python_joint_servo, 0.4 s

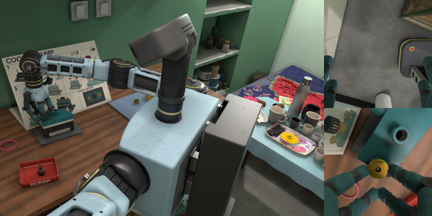R joints 87 9 -78 46 -101 96 30, 606 -91 116, 0 -1 -100, -99 -12 0, 19, tips 18 -17 130, 19 18 130, -19 6 131, -19 -5 131. L joints 31 119 -26 111 -64 88 -83, 337 472 220, 0 0 -100, 0 -100 0, 112, tips 19 66 131, 19 -66 131, -19 -66 131, -19 66 131. Torso joints 634. Base. Camera -160 576 811, 32 -78 -55, -89 -44 11
right.servo_j([1.511, 0.152, -1.362, 0.809, -1.760, 1.677, 0.520])
right.gripper.move(0.019)
right.move_thumb(0.018, -0.017, 0.130)
right.move_index(0.019, 0.018, 0.130)
right.move_middle(-0.019, 0.006, 0.131)
right.move_ring(-0.019, -0.005, 0.131)
left.servo_j([0.533, 2.081, -0.454, 1.944, -1.117, 1.534, -1.453])
left.gripper.move(0.112)
left.move_thumb(0.019, 0.066, 0.131)
left.move_index(0.019, -0.066, 0.131)
left.move_middle(-0.019, -0.066, 0.131)
left.move_ring(-0.019, 0.066, 0.131)
torso.move(0.634)
base.move(0.000, 0.000, 0.000)

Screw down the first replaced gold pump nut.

right.servo_j([1.517, 0.114, -1.351, 0.722, -1.771, 1.672, 0.906])
right.gripper.move(0.005)
right.move_thumb(0.019, -0.012, 0.129)
right.move_index(0.019, 0.010, 0.128)
right.move_middle(-0.019, -0.003, 0.126)
right.move_ring(-0.019, 0.004, 0.126)
left.servo_j([0.535, 2.082, -0.455, 1.946, -1.116, 1.534, -1.452])
